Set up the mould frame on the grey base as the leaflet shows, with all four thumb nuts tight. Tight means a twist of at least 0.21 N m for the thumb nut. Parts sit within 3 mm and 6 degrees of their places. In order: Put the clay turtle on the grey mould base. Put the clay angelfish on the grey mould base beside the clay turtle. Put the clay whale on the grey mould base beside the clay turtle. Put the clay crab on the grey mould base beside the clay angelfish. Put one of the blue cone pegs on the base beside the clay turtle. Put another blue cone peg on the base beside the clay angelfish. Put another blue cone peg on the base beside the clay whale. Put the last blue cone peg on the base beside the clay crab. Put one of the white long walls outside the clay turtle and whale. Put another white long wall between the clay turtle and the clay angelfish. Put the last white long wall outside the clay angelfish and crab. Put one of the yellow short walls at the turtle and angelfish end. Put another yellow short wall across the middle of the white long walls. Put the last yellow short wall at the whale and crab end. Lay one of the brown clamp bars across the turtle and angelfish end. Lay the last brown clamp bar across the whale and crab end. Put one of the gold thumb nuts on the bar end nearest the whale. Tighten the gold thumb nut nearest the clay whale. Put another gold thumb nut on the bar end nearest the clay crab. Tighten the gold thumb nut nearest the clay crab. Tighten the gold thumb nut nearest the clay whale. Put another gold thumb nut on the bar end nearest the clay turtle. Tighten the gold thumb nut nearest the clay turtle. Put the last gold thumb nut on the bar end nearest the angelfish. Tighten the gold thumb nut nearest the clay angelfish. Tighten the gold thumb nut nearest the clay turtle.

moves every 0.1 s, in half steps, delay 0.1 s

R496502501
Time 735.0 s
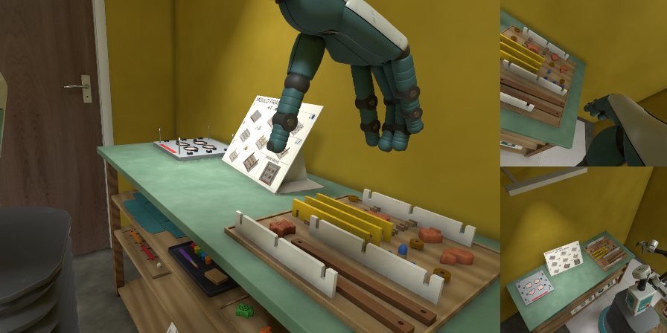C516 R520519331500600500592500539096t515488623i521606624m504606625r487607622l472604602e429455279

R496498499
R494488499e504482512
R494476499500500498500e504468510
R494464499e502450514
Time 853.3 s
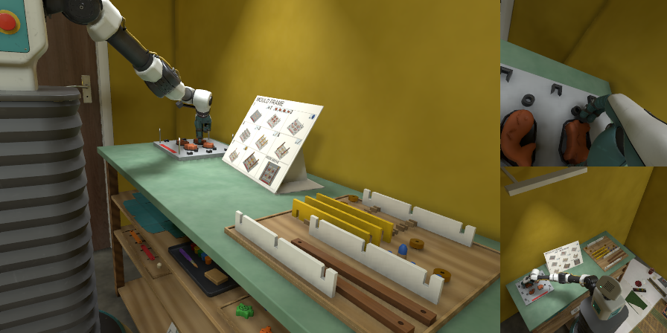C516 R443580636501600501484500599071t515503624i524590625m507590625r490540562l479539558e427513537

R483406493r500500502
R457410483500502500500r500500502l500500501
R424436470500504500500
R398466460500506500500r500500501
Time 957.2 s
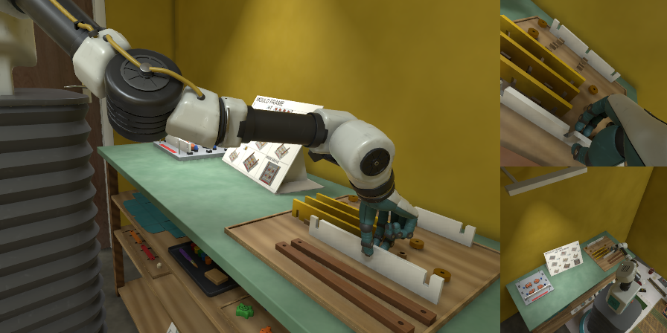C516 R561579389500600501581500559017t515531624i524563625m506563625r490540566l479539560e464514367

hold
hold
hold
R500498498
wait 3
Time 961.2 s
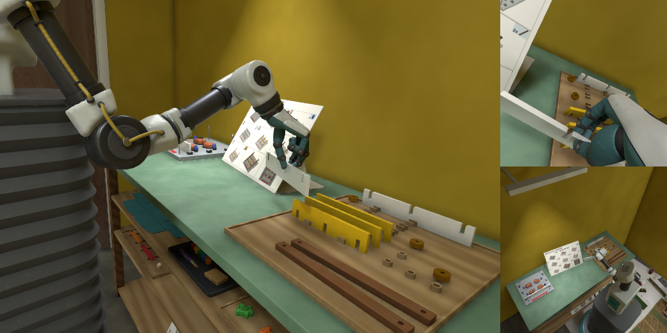C516 R525557449500600500598500521002t515537624i524554626m507555625r490542556l478542551e439539403

hold
R498500500
hold
hold
hold
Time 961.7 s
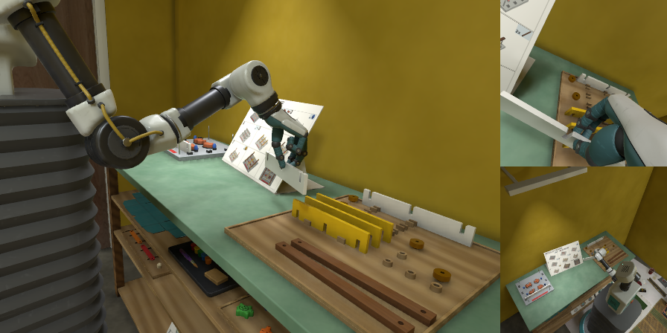C516 R525557449500600499598500521002t515537624i524554626m507555625r490542556l478542551e439539403

R498502502
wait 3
Rt504525489i496486494m499490495r500501499l501499503
hold
Rl501499503
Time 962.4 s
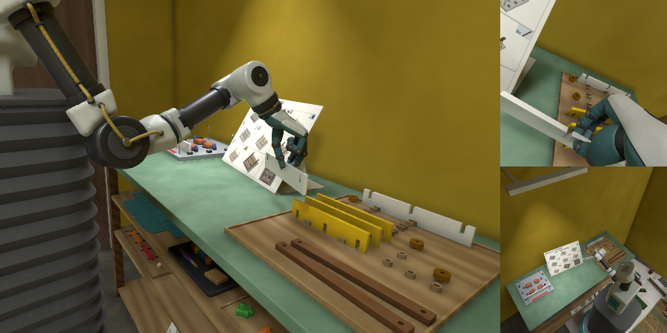C516 R525557449500600500598500521002t515537624i523554626m507555625r490543556l479541553e439539403

Rl501499502
Rl501498502
hold
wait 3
B500501503
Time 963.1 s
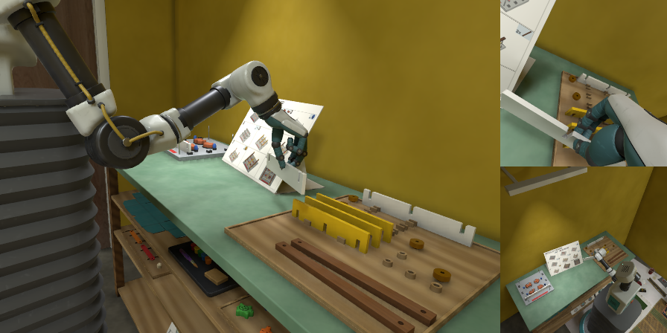C516 R525557449500600500598500521002t515537624i523555626m507555625r490543556l479538556e439539403

B502504510
B504508522
R497500505 B507513533
B508517545
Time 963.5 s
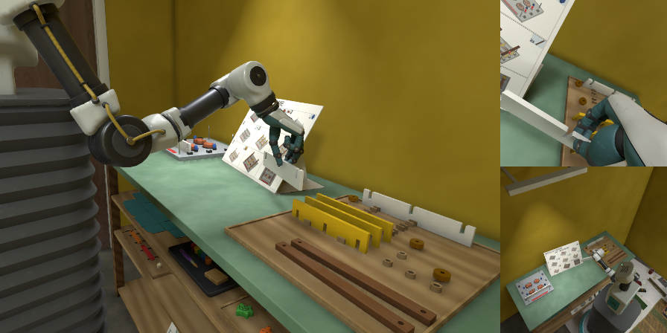C516 R522557461500600500596500527002t515537624i523555626m507555625r490543556l479538556e439539410

B510521555
B511524565
B512527572
B513529577
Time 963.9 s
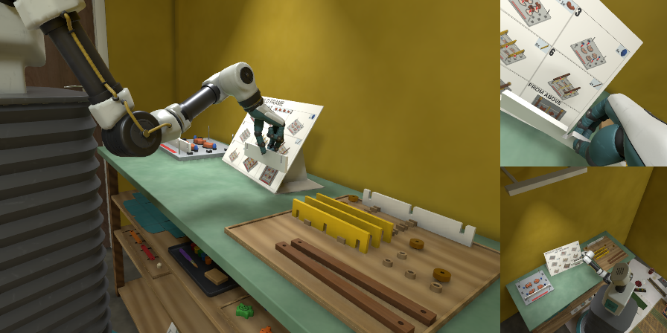C516 R507557503500600500589500546002t515537624i523555626m507555625r490543556l479538556e437539433

B514531581
B514531582
B514532583
B514531581
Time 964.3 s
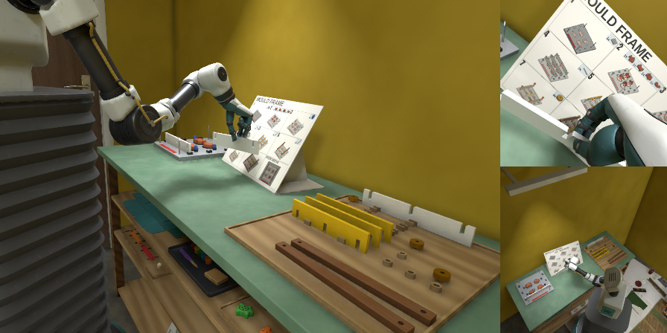C516 R480557546500600499576500565002t515537624i523555626m507555625r490543556l479538556e428539461

R498500498502500500500 B513529578
B513527574
B512525567
B510522558
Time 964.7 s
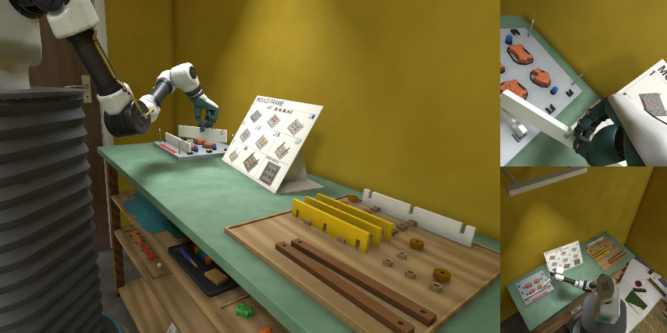C516 R448557578501600500561500579002t515537624i523555626m507555625r490543556l479538556e416539483

B508518547
B506514537
B505510526
B503505514
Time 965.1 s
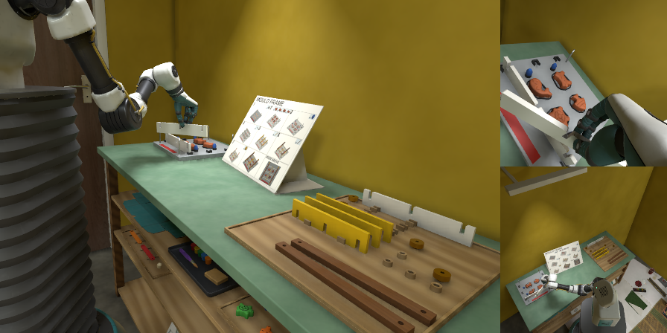C516 R432557589501600500553500585002t515537624i523555626m507555625r490543556l479538556e407539494

hold
hold
hold
hold
